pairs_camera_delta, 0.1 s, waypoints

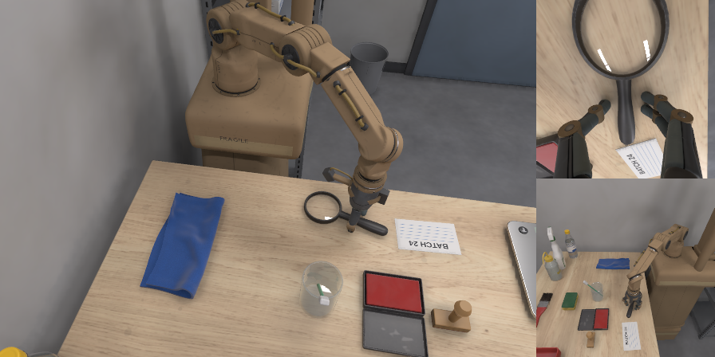R 190 86 819, -1 64 77, 46 -68 57, 38, tips 0 -26 122, 10 26 123, -10 26 123. Camera 695, 0 -64 -76

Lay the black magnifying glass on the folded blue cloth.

position x=-1 y=+1 z=+1 rotation rx=+0.2 ry=-0.1 rz=-0.2 grip=-12 thumb thumb_x=+0 thumb_y=+6 thumb_z=+0 index index_x=+0 index_y=-7 index_z=+0 middle middle_x=+0 middle_y=-7 middle_z=+0
